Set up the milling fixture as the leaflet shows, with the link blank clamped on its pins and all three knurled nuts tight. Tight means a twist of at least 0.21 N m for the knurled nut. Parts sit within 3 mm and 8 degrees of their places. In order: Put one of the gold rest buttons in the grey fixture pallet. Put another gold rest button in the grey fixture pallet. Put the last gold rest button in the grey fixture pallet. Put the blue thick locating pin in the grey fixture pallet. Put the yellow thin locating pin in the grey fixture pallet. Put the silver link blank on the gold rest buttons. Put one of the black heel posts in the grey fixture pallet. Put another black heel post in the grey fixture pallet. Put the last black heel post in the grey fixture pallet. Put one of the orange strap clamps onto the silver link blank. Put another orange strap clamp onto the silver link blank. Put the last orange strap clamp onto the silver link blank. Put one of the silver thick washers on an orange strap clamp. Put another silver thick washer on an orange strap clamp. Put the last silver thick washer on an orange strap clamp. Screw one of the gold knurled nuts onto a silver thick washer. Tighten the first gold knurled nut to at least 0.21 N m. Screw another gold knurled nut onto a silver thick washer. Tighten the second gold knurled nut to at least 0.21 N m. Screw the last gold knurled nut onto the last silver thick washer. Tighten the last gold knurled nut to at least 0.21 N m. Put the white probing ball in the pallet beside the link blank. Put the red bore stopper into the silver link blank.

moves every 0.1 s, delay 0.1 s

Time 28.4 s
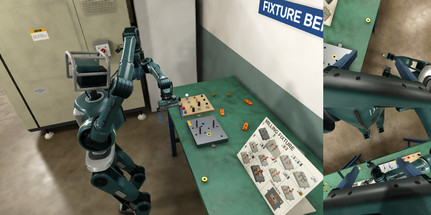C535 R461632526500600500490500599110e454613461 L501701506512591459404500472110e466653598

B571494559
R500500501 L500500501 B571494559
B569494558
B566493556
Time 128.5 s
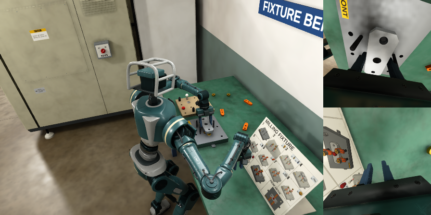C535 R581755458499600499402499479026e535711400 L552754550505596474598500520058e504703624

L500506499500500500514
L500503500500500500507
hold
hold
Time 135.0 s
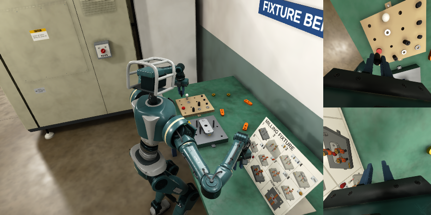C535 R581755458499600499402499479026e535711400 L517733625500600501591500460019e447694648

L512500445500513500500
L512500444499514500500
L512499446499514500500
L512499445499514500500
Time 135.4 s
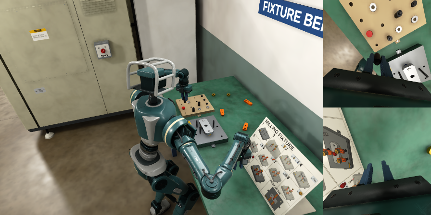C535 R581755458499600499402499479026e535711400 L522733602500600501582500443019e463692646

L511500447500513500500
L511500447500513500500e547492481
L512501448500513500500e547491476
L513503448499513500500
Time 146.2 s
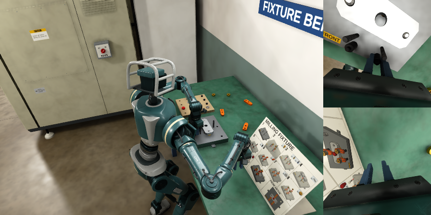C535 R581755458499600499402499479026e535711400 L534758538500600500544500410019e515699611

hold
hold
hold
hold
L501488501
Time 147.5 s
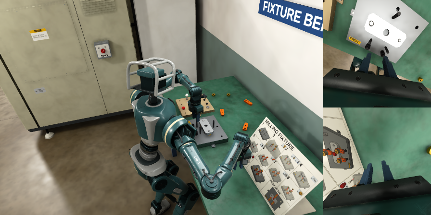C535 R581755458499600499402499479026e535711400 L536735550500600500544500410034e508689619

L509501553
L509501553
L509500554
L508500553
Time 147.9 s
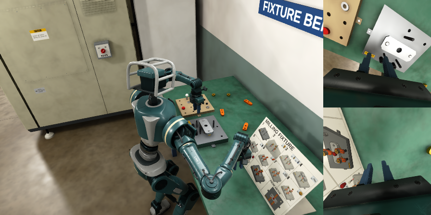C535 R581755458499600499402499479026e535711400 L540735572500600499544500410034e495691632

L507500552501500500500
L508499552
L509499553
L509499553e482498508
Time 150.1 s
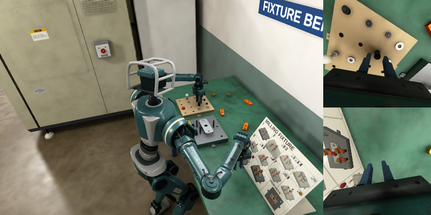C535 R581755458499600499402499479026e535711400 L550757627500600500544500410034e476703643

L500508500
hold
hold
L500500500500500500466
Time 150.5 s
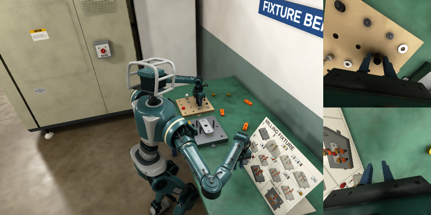C535 R581755458499600499402499479026e535711400 L550761627500600500544500410034e476704643

hold
hold
hold
hold
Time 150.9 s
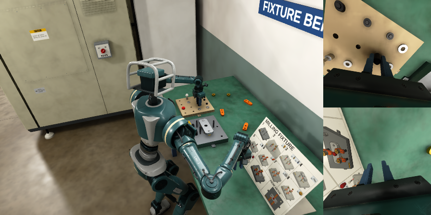C535 R581755458499600499402499479026e535711400 L550761627500600500544500410019e476704643

hold
L500487498
L501474493
L507471477
L514478460
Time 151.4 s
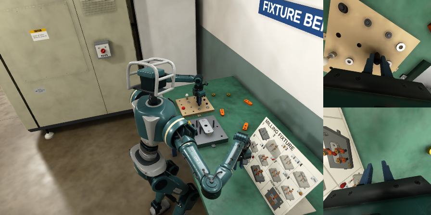C535 R581755458499600499402499479026e535711400 L550756626500600500544501410019e477702643

L518486450
L519492448e532493485
L519497445
L520499445
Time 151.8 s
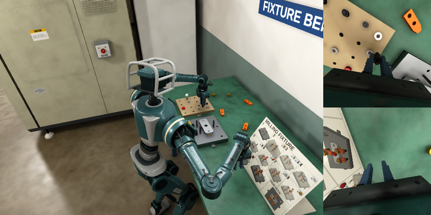C535 R581755458499600499402499479026e535711400 L556750607499600500544501410019e488700637

L520500444
L520499443
L519499443
L518500444e532498466
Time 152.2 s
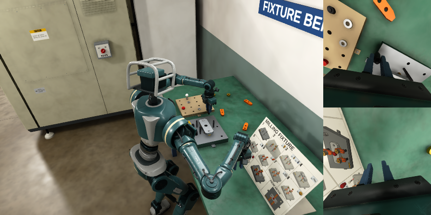C535 R581755458499600499402499479026e535711400 L564750583499600500544501410019e503699626

L517502447e530498464
L516502453e525499466
L512505464
L507506476
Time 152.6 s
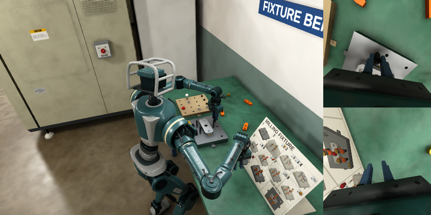C535 R581755458499600499402499479026e535711400 L570750561499600500544501410019e515699611

L503504489
L501501496
hold
L500500500
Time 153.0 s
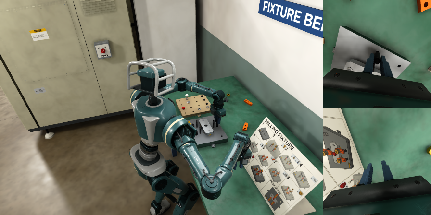C535 R581755458499600499402499479026e535711400 L572752555500600500544500410019e518700606

hold
L501502500499500501500
L501505500499500502500
L501508500499500502500
L501509500
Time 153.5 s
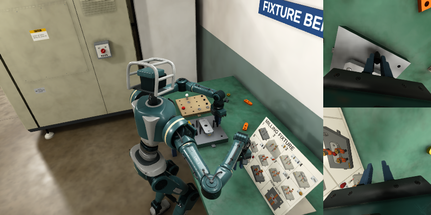C535 R581755458499600499402499479026e535711400 L573753555498600499544500410019e518701606

L501506500
hold
hold
L501504500
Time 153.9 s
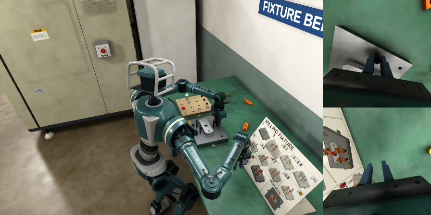C535 R581755458499600499402499479026e535711400 L572755555497600499544501410019e518702605

L501508500
L501509500
L502506501500500500514
L502505501500500500510
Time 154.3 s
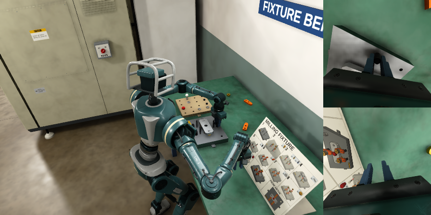C535 R581755458499600499402499479026e535711400 L572757555497600499544501410019e518703605

hold
hold
hold
hold
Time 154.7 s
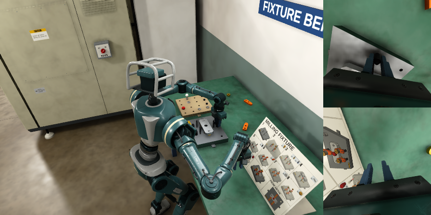C535 R581755458499600499402499479026e535711400 L573758555497600499544501410026e518704605

hold
hold
hold
L500486500
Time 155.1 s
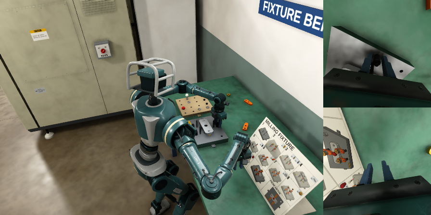C535 R581755458499600499402499479026e535711400 L573759555497600499544501410029e518704605

L499473501
L499465512
L499468526e490481516
Re500499500 L499479542
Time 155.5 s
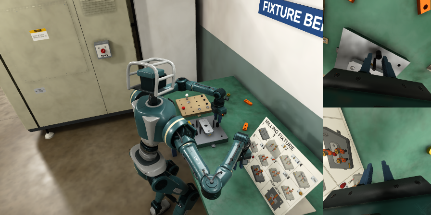C535 R581755458499600499402499479026e535711400 L573748558497600499544501410029e518700606

L498491553
L497499557
L496501559
L496500557
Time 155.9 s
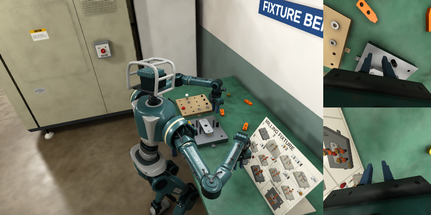C535 R581755458499600499402499479026e535711400 L572744580497600499544500410029e510696617

L496500558
L496500558
L496499557
L496500557e484497513
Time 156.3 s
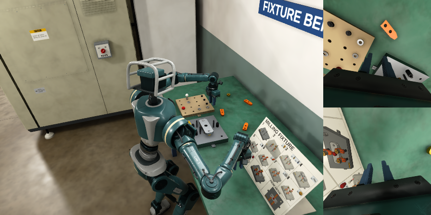C535 R581755458499600499402499479026e535711400 L571744604497600499544500410029e502697627

L496501558e485497511
L496500556e489498508
L497501551e494499504
L498504538
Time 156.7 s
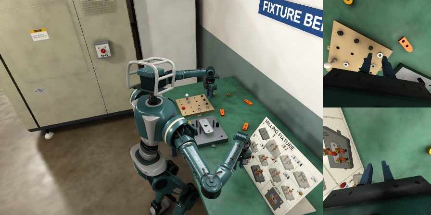C535 R581755458499600499402499479026e535710400 L570744627497600499544500410029e497696631

L499507523
L500505510
L500502503
hold
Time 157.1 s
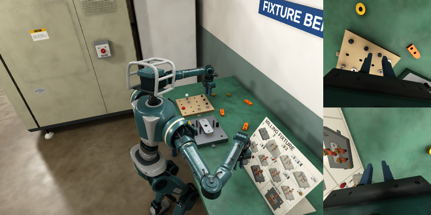C535 R581755458499600499402499479026e535711400 L570746636497600499544500410029e496697632

hold
L500500500
B500500499
B500501492
B502502480
B503504464
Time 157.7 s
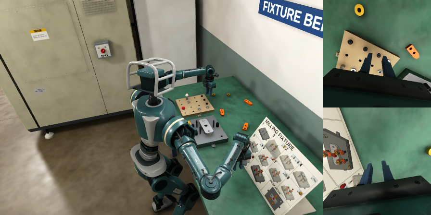C535 R580755457499600499402499480026e534711400 L571746635497600499543501410029e497697632

B504505450
B505506439
B506507431
B506508426
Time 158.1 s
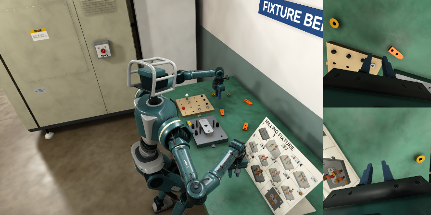C535 R571755443499600500400499495026e519711395 L589746621497600500529501404029e513697629

B506508423
B506507425
B506507429
B505506437
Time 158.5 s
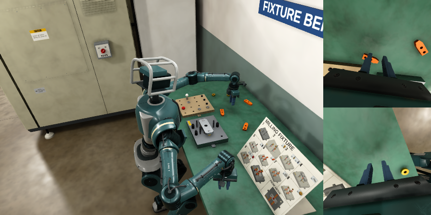C535 R554755426499600500401499517026e492711391 L609746596497600500507501400029e537697621

B504505448
B503504461
B502503476
hold
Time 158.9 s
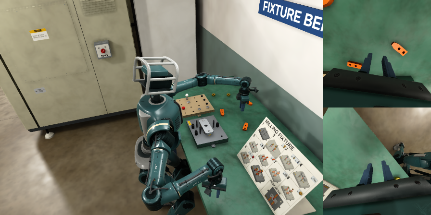C535 R541755418499600500405499530026e473711391 L620746578497600501493501400029e553697611

hold
hold
hold
L501500502500500499540
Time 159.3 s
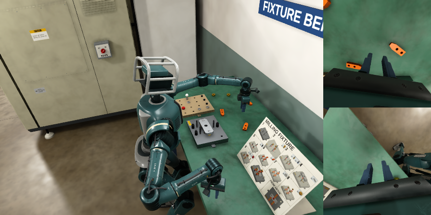C535 R540755417499600500405499531026e471711391 L620746577497600501493501400029e555697610

L505503511500497497540
L511505521500495494540
L516508528500492490540
L518509532500491487540
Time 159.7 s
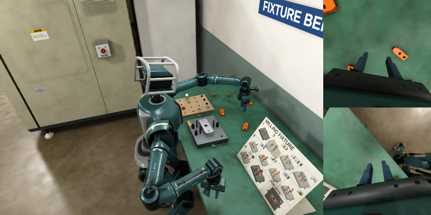C535 R540755417499600500405499531026e471711391 L623747583503600501497501400056e554698613

L519509534501490486500
L520508534501490486500
L520507534502489486500
L519508534502490487500
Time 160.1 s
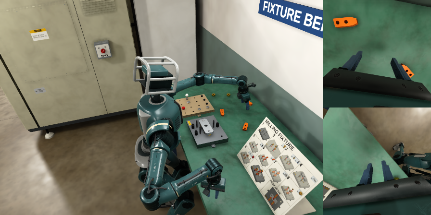C535 R540755417499600500405499531026e471711391 L632751597522597503512501401087e550700621

L518507535503490487500e492503512
L518507537503490486500e493502512
L519506536504490486500
L518507536504489487500
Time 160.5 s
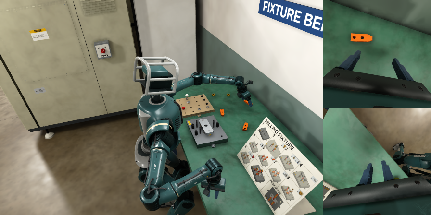C535 R540755417499600500405499531026e471711391 L640754611539591511527500404092e546702626

L518508534505489488500
L517509534505490488500
L513509526504494492500
L508510518502497496500
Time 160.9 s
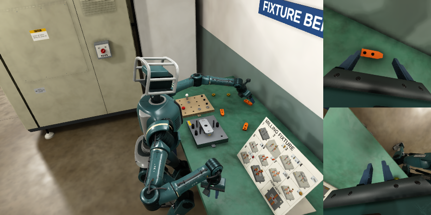C535 R540755417499600500405499531026e471711391 L647757625552582523541500409092e545705627

L504506508
L501502502500500499500
hold
hold
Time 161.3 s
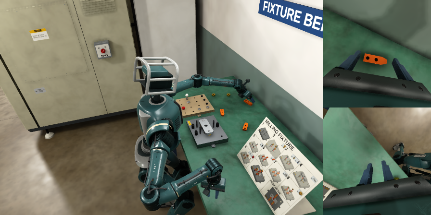C535 R540755417499600500405499531026e471711391 L649759628553581525542500409092e546707626

L499508501
L499515501
L499516500
L500510499
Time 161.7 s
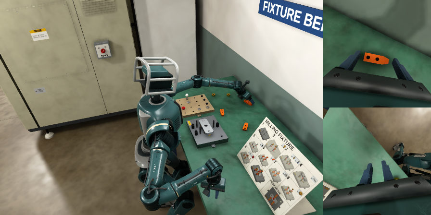C535 R540755417499600500405499531026e471711391 L648763629553581525542500409092e545709626

L499508499
L499508500
hold
L500502500
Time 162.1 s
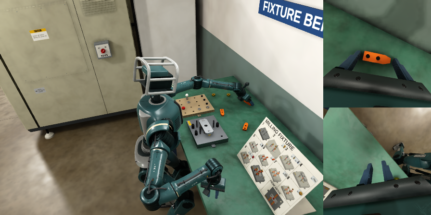C535 R540755417499600500405499531026e471711391 L648767629553581525542500409092e545710626

hold
L500500500500500500460
L500500500500500500460
L500500500500500500460
L500500500500500500460
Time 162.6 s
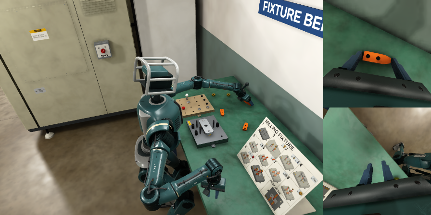C535 R540755417499600500405499531026e471711391 L648767629553581525542500409080e545711626

L500500500500500500490
L500500500500500500490
L500500500500500500490
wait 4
L499487498500503500500
L498474496500507500500e495485510
